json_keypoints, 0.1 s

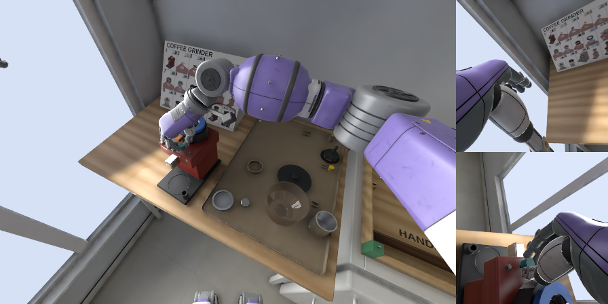R 409 140 199, 21 10 -97, -42 91 0, 10, tips 15 35 124, 24 61 125, 6 59 125, -10 43 56. L 355 449 418, 9 0 -100, -100 0 -9, 96, tips 15 12 123, 21 -106 124, 4 -106 125, -13 -107 122. Base. Head 1 51. Camera 77 1 580, 63 1 -78, 2 -100 0
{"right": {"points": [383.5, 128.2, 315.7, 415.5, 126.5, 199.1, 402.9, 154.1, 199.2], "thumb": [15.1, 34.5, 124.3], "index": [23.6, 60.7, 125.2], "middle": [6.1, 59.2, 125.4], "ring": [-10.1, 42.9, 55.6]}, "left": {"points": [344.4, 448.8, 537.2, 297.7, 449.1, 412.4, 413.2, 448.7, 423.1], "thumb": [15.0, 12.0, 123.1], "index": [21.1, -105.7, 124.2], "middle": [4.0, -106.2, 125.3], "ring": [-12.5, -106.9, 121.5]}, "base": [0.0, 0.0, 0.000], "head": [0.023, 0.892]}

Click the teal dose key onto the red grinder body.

{"right": {"points": [383.7, 128.1, 309.6, 413.5, 131.1, 193.0, 405.1, 149.3, 193.0], "thumb": [15.7, 45.0, 121.1], "index": [23.1, 56.2, 123.7], "middle": [6.0, 53.2, 123.1], "ring": [-10.0, 42.0, 56.2]}, "left": {"points": [344.4, 449.2, 537.3, 297.7, 449.5, 412.4, 413.2, 449.1, 423.1]}, "base": [0.1, 0.1, 0.000]}
